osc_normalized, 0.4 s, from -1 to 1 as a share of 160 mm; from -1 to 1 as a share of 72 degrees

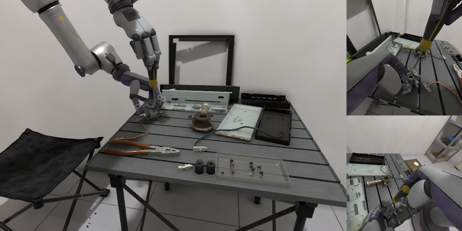R 581 19 186, 24 1 -97, -27 -96 -8, 14, tips 13 36 136, 24 69 138, 5 64 137, -11 28 71. L 602 62 23, -30 -55 -78, -88 48 0, 30, tips 17 -29 136, 24 -73 137, 5 -78 137, -11 -28 70. Camera 145 -487 320, 66 63 -40, 69 -72 -1

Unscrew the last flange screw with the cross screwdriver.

[-0.004, -0.003, -0.018, 0.000, 0.000, 0.000, 1.00, 0.000, 0.000, 0.000, 0.000, 0.000, 0.000, 0.000, 0.000, 0.000, 0.000, 0.000, 0.000, 0.000, 0.000, 0.000, 0.000, 0.000, 0.000, 0.71, 0.000, 0.000, 0.000, 0.000, 0.000, 0.000, 0.000, 0.000, 0.000, 0.000, 0.000, 0.000]
